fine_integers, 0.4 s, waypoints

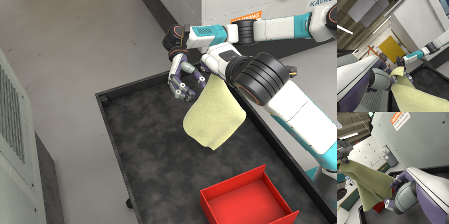R 573 -185 1032, -38 89 -26, 92 39 0, 33, tips 15 24 122, 21 72 123, 4 72 123, -13 72 119, -28 74 108. L 560 -78 1175, 0 -42 -91, 0 91 -42, 0, tips 19 -54 119, 16 -69 122, 6 -37 83, -8 -29 64, -17 -31 57. Camera 853 438 1698, -19 -64 -74, -93 36 -8
57349,-18529,103170,-10573,-15884,-8083,3271,1549,2400,12179,2084,7167,12293,394,7174,12264,-1256,7247,11945,-2775,7417,10772,56040,-7837,117463,29,-30664,6735,0,1910,-5428,11923,1573,-6880,12247,624,-3699,8256,-765,-2898,6393,-1709,-3121,5651

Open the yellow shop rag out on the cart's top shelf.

56996,-18196,102957,-10963,-15746,-8464,3069,1549,2550,12179,2080,7128,12300,394,7074,12264,-1256,6997,11945,-2773,7267,10788,56049,-7824,117474,5,-30662,6735,0,1727,-6566,11326,1732,-5648,11994,610,-3499,7941,-785,-2919,6255,-1664,-3125,5728
